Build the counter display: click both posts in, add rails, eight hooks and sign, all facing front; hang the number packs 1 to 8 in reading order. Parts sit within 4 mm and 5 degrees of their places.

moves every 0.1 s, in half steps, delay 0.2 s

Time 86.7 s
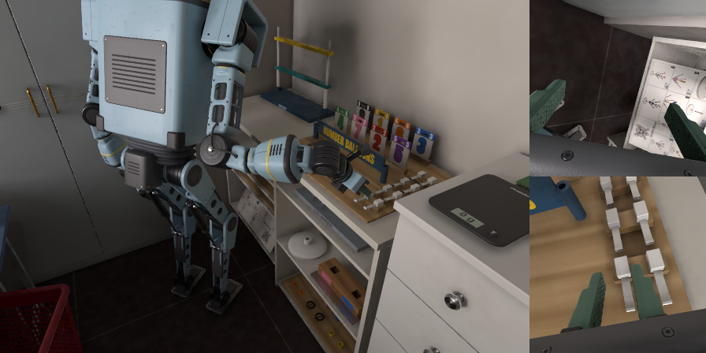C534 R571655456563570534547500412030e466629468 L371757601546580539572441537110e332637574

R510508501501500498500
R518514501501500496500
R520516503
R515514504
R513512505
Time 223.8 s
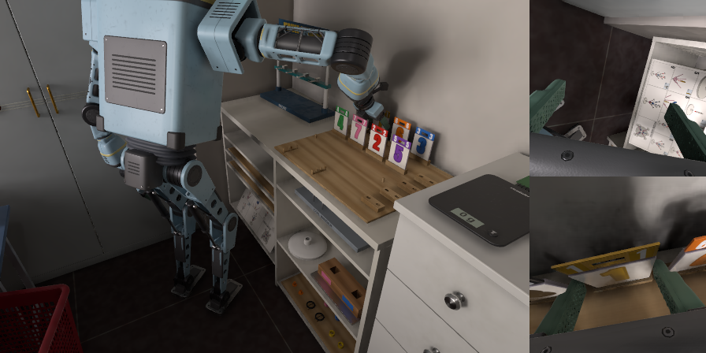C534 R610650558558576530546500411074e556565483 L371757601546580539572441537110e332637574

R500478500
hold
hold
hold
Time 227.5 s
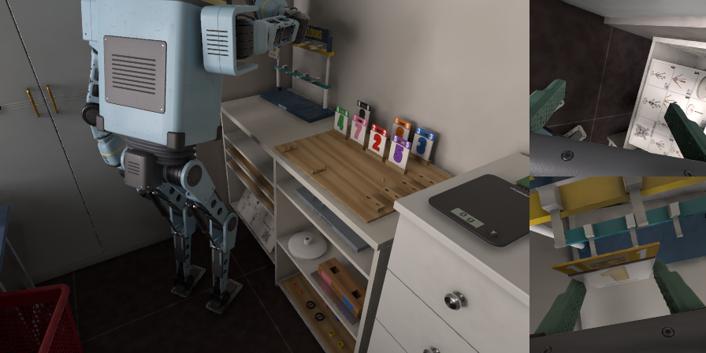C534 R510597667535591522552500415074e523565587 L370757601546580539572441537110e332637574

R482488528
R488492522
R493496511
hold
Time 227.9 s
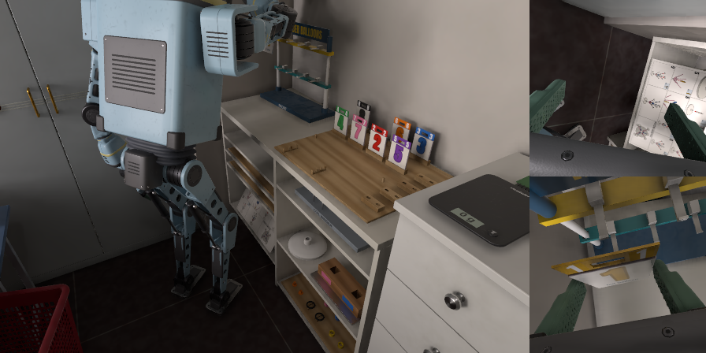C534 R506595673535591522552500415074e516563591 L370757601546580539572441537110e332637574

hold
R500500500
R500502500
R501512502
R503526503
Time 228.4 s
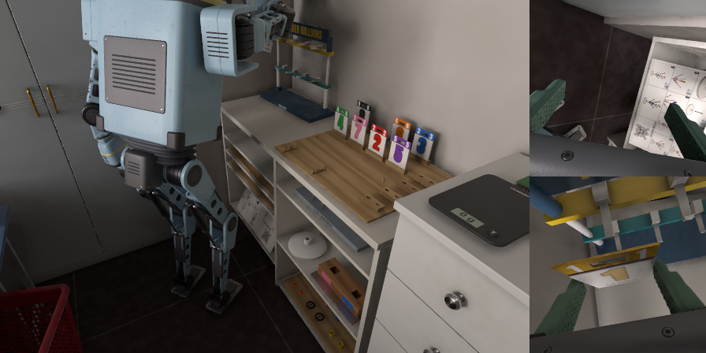C534 R506595674535591522552501415074e514562592 L371757601546580539572441537110e332637574

R506540502
R508546502498498499500
R509538504
R509526506
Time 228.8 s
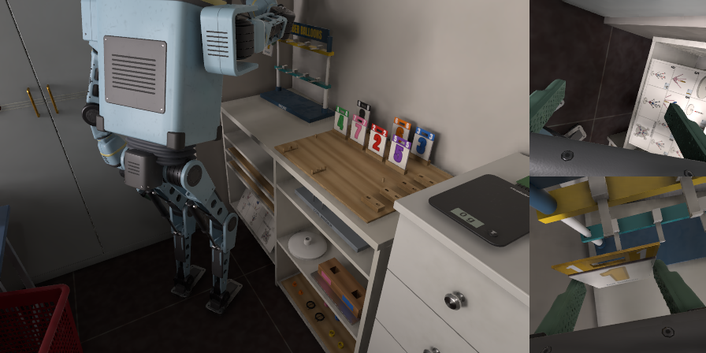C534 R506600674535591522552500415074e515565592 L370757601546580539572441537110e332637574

R513514507
R514506508
R514502508
R514500510
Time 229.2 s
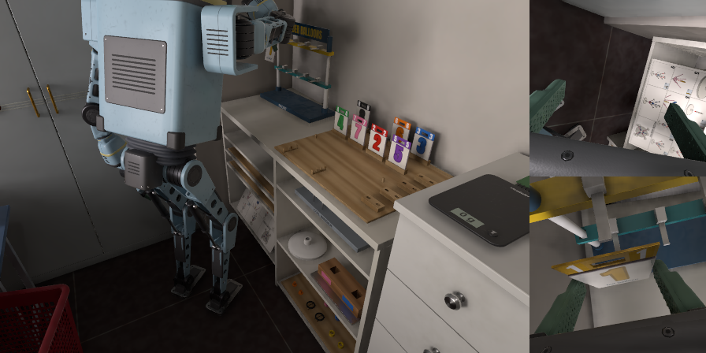C534 R509606676535591522553500415074e514568592 L371757601546580539572441537110e332637574

R514500510
R516500510
R516500510
R514502510
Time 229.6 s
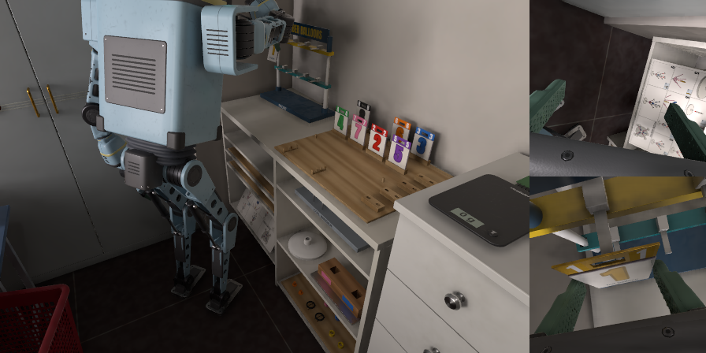C534 R512606678535591522553500415074e513567593 L370757601546580539572441537110e332637574

R513508507
R509510504
R503508503
hold
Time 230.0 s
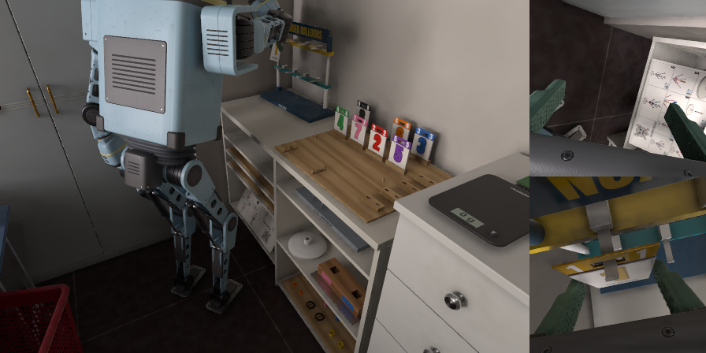C534 R515607679535591522553500415074e512567593 L370757601546580539572441537110e332637574

hold
hold
R501500498500500500514
R501500498500500500511
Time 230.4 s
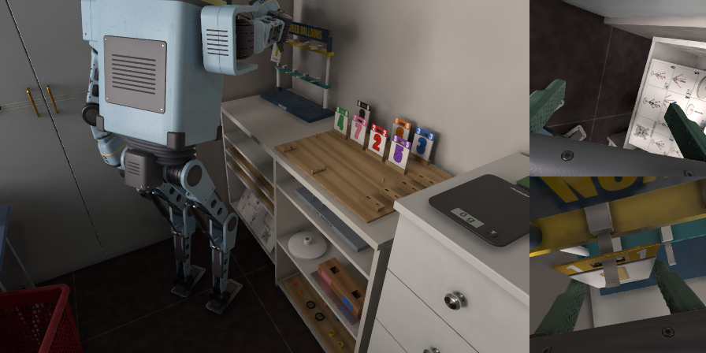C534 R515608680535591522553500415074e512567593 L371757601546580539572441537110e332637574

hold
hold
hold
hold
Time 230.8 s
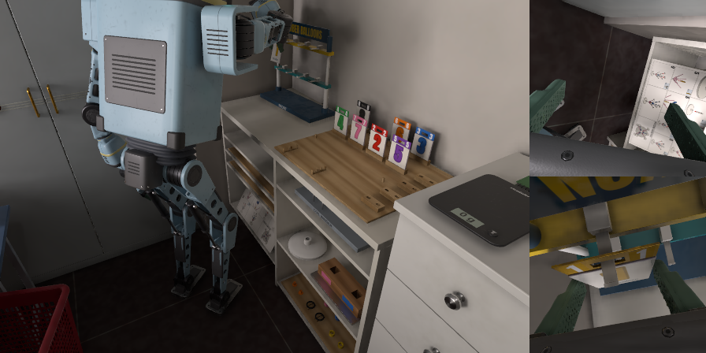C534 R515608680535591522553500415083e512568593 L371757601546580539572441537110e332637574

hold
hold
R498494499
R493482496e504484499
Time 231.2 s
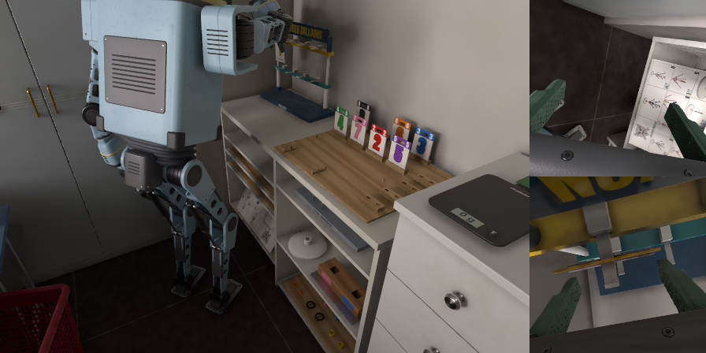C534 R515608680535591522553500415085e512568593 L371757601546580539572441537110e332637574

R487472495
R487466493
R491474485
R502486478
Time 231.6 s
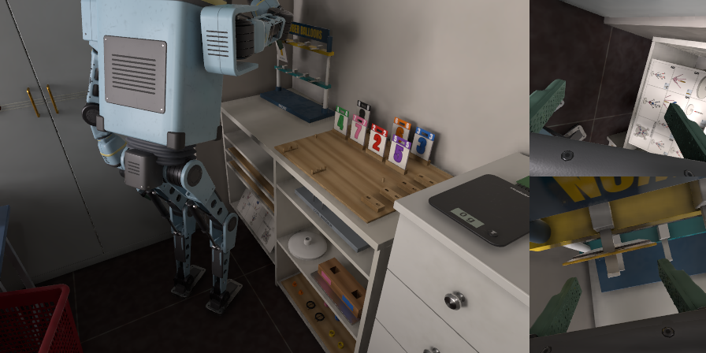C534 R513603678535591522553500415085e513564593 L370757601546580539572441537110e332637574

R513502466
R522510454
R530516440
R535522429502500501500
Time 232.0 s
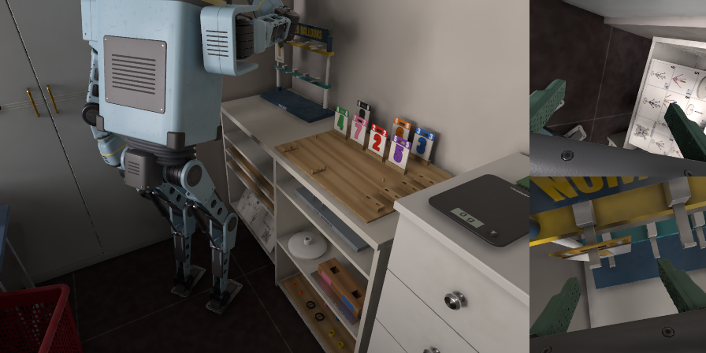C534 R515602673535591522553500415085e518565590 L370757601546580539572441537110e332637574

R540524419502502499500
R543528414e574522430
R546530411
R546530411501500498500
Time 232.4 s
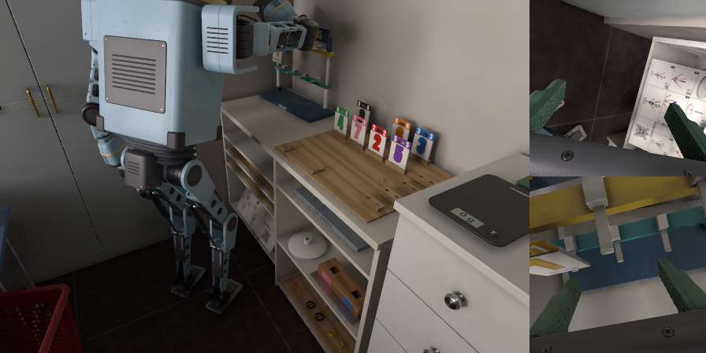C534 R523606656537590523553501415085e534572578 L371757601546580539572441537110e332637574

R546530411
R548530411
R548528411e546508411
R548528411501502498500e541502407
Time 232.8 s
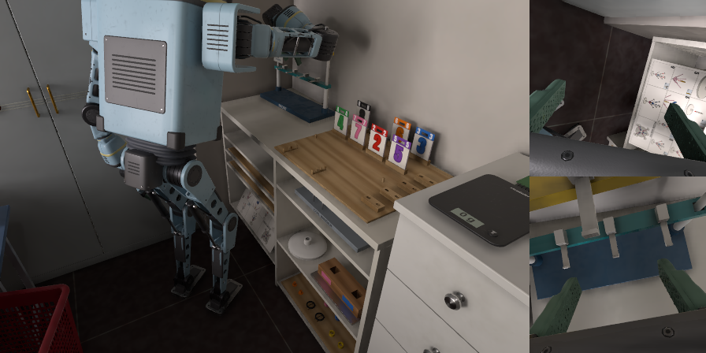C534 R534613634538589524553501415085e551577556 L371757601546580539572441537110e332637574

R548528411
R548528411
R550526412498500499500
R554522413499500498500
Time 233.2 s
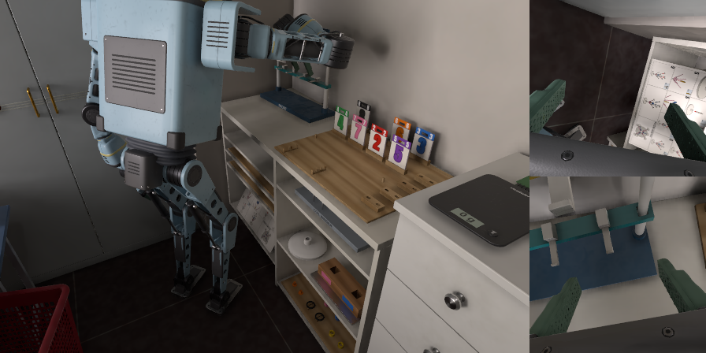C534 R545619614539589524552501415085e559578534 L370757601546580539572441537110e332637574

R556522413
R558522414
R558520414500500500500
R557520416
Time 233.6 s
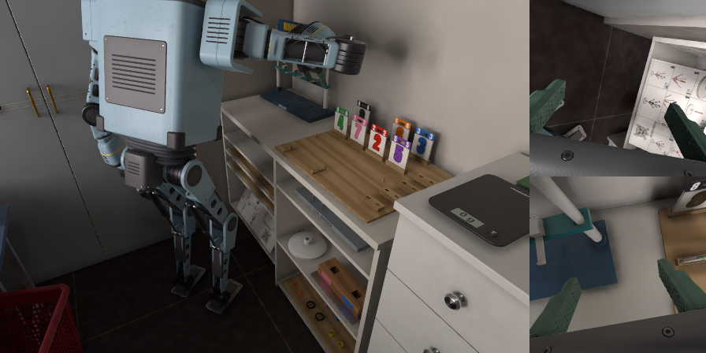C534 R555624597540588524552500415085e562576516 L371757601546580539572441537110e332637574

R557522416502500499500
R556522413
R552520410501502498500
R549520409501502496500
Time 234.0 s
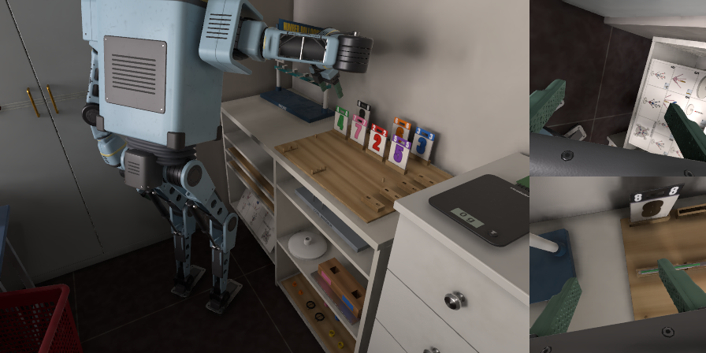C534 R569629576541588525552500415085e558566488 L371757601546580539572441537110e332637574

R543520408503502495500e462452426
R537522404504502493500e457452427
R534520403506502491500e455454436
R528518400506502491500e451456442
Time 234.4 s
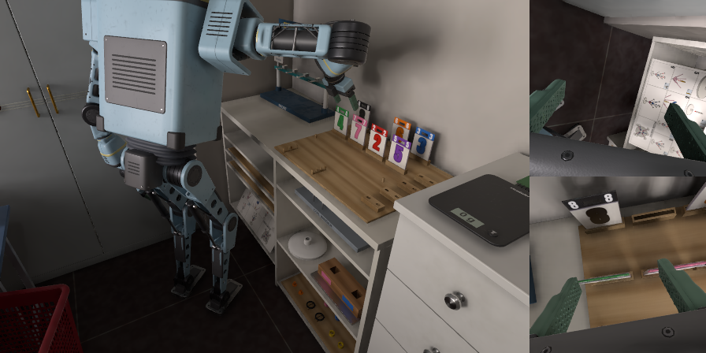C534 R579634556545585527551500414085e550555471 L370757601546580539572441537110e332637574

R526520401504504491500
R525520403505504489500
R523522411506504491500
R524524424506504491500
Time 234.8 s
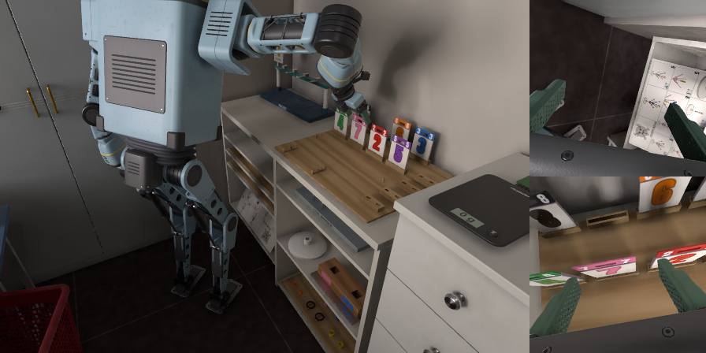C534 R584637537551581529549500413085e542548462 L371757601546580539572441537110e332637574

R523524442504502493500
R523526460502500494500
R522528481
R521526499
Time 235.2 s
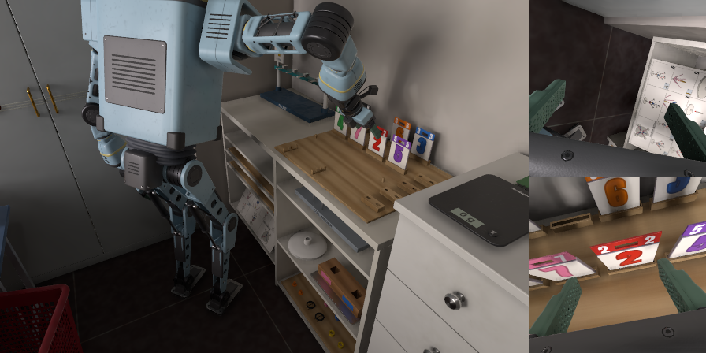C534 R590642521557576531547501412085e535547455 L370757601546580539572441537110e332637574

R515518506500502500500
hold
hold
hold
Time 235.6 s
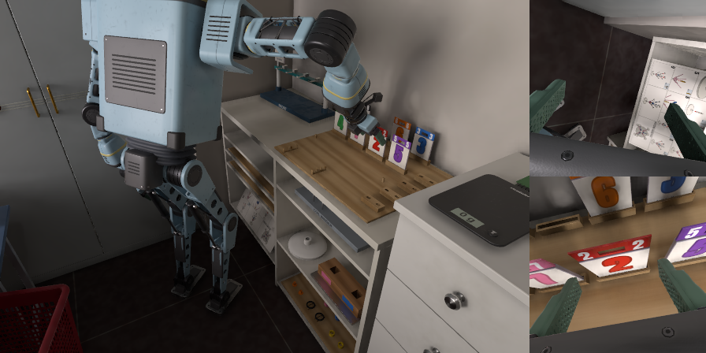C534 R593647521558576531546501411085e537551456 L371757601546580539572441537110e332637574

R506508502
R510516503
R511518505
R511518505
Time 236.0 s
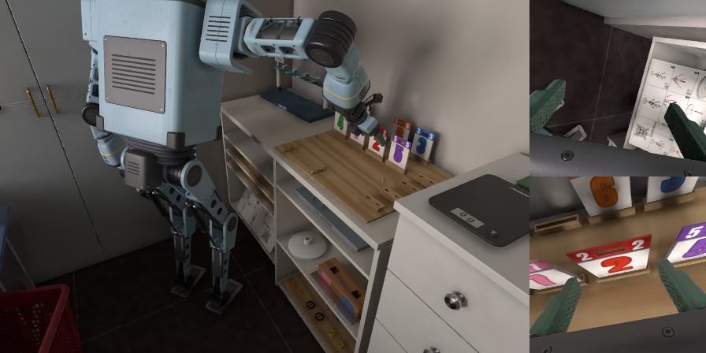C534 R594649521558576531546501411085e538552457 L370757601546580539572441537110e332637574

R511514505
R509510504
R505510503
R505508503
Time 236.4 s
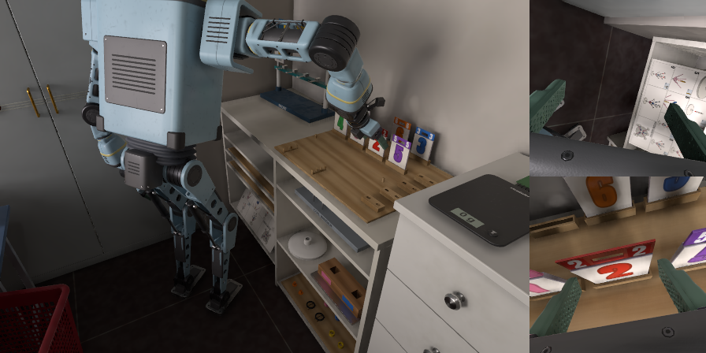C534 R597652522558576531546501411085e540554459 L371757601546580539572441537110e332637574

R504504501
hold
hold
R500500500500500500460
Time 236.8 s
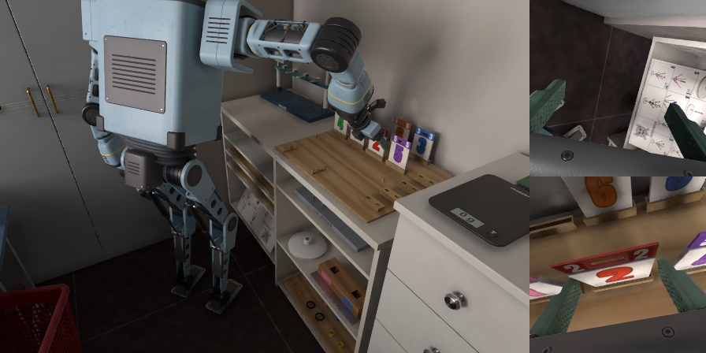C534 R598653522558576531546501411085e541555460 L371757601546580539572441537110e332637574

R500500500500500500460
R500500500500500500460
R500500500500500500490
R500500500500500500490
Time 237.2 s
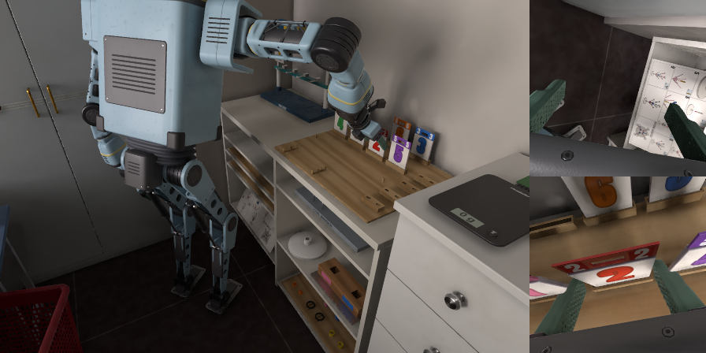C534 R598653522558576531546501411074e541555460 L370757601546580539572441537110e332637574

R500494500499500502490
R499486502
R500480500500500500500
R500478500
R500476500
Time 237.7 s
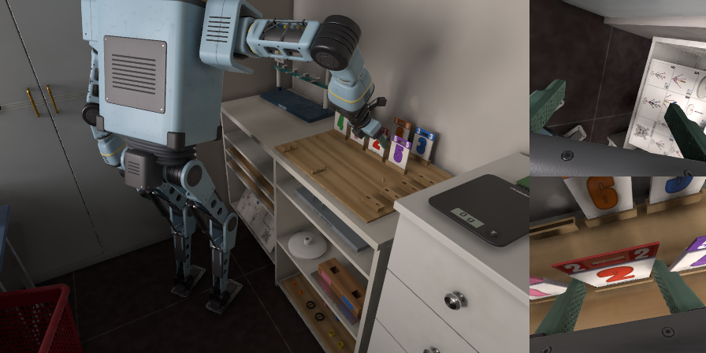C534 R597651523557576531546501411074e541554460 L371757601546580539572441537110e332637574

R500476500
R500484500
hold
hold
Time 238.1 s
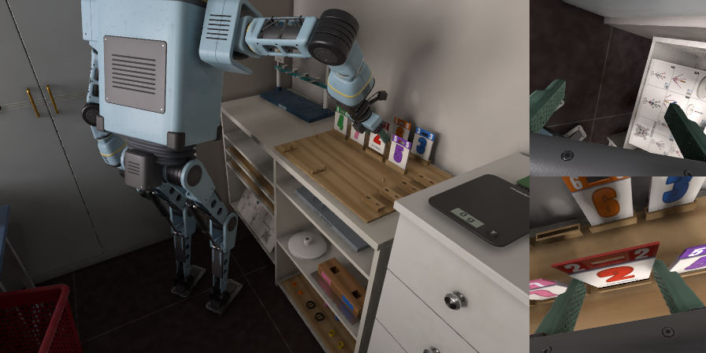C534 R597646522557576531546501411074e539551459 L371757601546580539572441537110e332637574

hold
hold
R489492501497500503500
R478484505496498509500
R464474511495496513500
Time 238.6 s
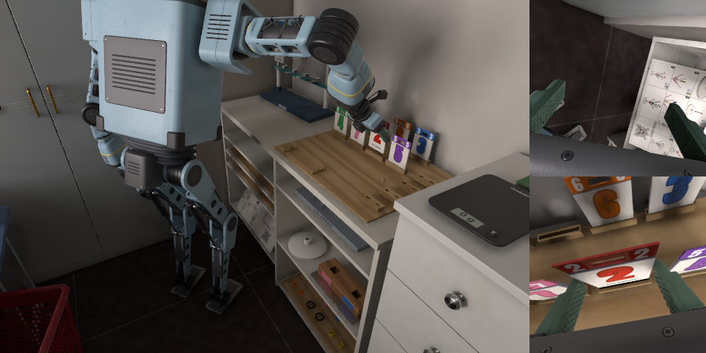C534 R597645523557577530546501411074e539549459 L371757601546580539572441537110e332637574

R456468519492496514500
R451462537492496516500e502464515
R450458557491496518500e509474519
R456458575492496514500
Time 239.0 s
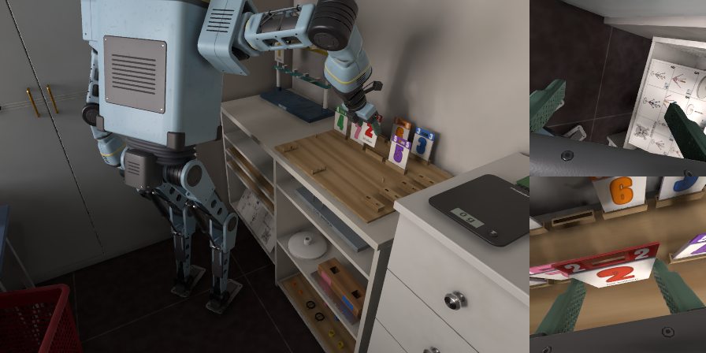C534 R587638528547584527549501413074e538541461 L370757601546580539572441537110e332637574

R460462589495498511500
R466468597498498508500
R472470598499498504500
R472470600499500502500
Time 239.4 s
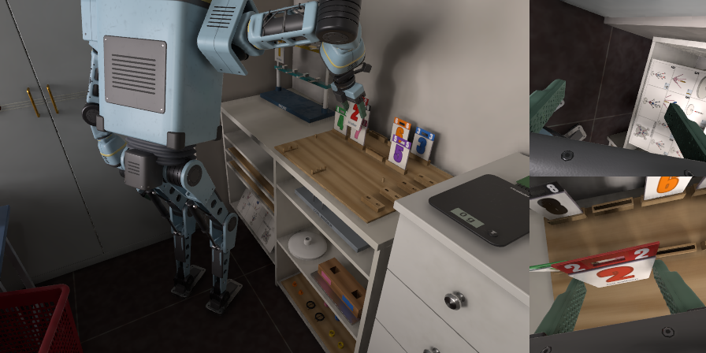C534 R579630543539589525551502414074e542541465 L370757601546580539572441537110e332637574

R470470600499500502500
R464472598498500501500
R458472597498500501500
R451470593
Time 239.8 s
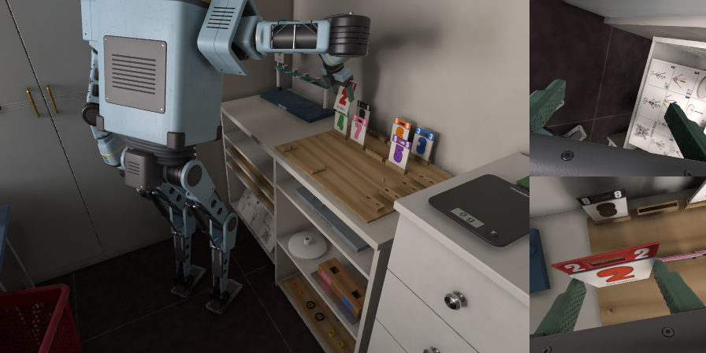C534 R572624565537590524551502414074e552554476 L371757601546580539572441537110e332637574

R446470589
R442472586500498500500
R442472588e512550613
R444472589
